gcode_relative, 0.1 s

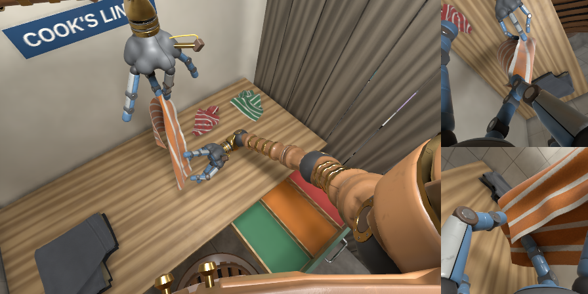R 551 1 1015, -34 93 -10, 94 35 0, 41, tips 0 -31 179, 146 0 158, 0 30 179, -145 0 158. L 595 15 1440, 0 0 -100, -85 -53 0, 0, tips 0 4 181, 116 0 177, -14 -3 179, -126 0 173. Base. Head -15 57. Camera 106 -19 1877, 52 -14 -84, -26 -97 0

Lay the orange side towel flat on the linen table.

T1 G91 G1 X0.0 Y0.0 Z0.0 A0.0 B0.0 C0.0 S31.6
T2 G91 G1 X0.0 Y0.0 Z0.0 A0.0 B0.0 C0.0 S0.2
